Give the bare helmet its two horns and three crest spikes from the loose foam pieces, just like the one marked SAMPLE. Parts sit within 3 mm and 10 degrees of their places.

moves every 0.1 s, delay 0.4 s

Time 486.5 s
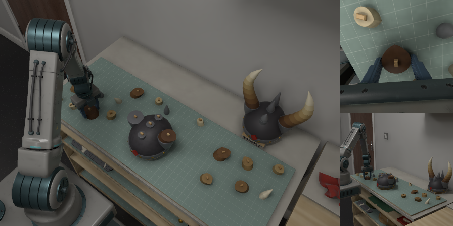C553 R419757441500600501571499570056e428622397

R525457490500498500500
R529457488500497501500
R532459487499496500500
R534461485499496500500
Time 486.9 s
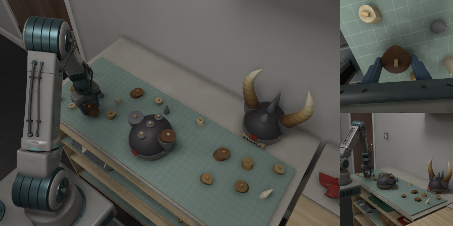C553 R422747440500600501571499571056e431614388

R535463485499497500500
R538467484500497500500
R542478483500496500500
R544489481500497500500
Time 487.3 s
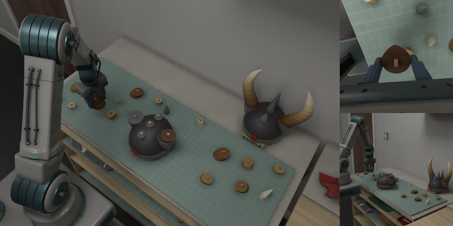C553 R434730434500600500567500574056e437604373

R541502483499497500500
R534511486499497500500
R522517491500497500500
R512516494500498499500
